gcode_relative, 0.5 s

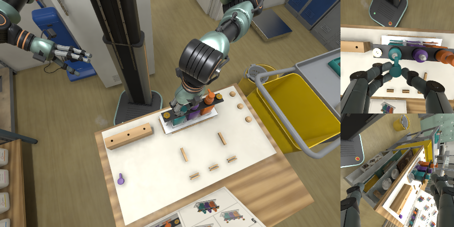R 188 -76 196, -3 76 -65, 1 65 76, 126, tips 0 -75 146, 12 74 147, -12 74 147. L 321 339 206, 0 0 -100, -47 88 0, 15, tips 0 16 145, 12 -18 147, -12 -16 147. Base. Camera 550 287 692, -38 1 -92, -10 99 5

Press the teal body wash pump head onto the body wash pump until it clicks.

T2 G91 G1 X-1.3 Y-4.9 Z1.5 A0.0 B0.0 C0.0 S0.5
